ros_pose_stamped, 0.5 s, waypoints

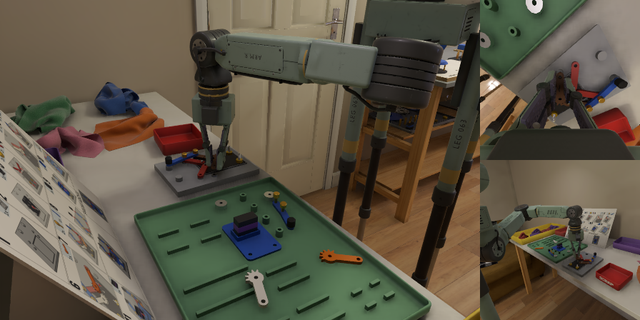R 575 -263 57, 0 0 -100, 51 -86 0, 13. Camera 1118 265 436, -68 -57 -45, -64 76 1
pose: {position: {x: 0.5752, y: -0.2632, z: 0.0568}, orientation: {x: 0.964, y: 0.267, z: 0.000, w: 0.001}}
gripper: {position: 0.0132}

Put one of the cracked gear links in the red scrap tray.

pose: {position: {x: 0.5637, y: -0.3097, z: 0.0750}, orientation: {x: 0.943, y: 0.332, z: 0.000, w: 0.001}}
gripper: {position: 0.0079}
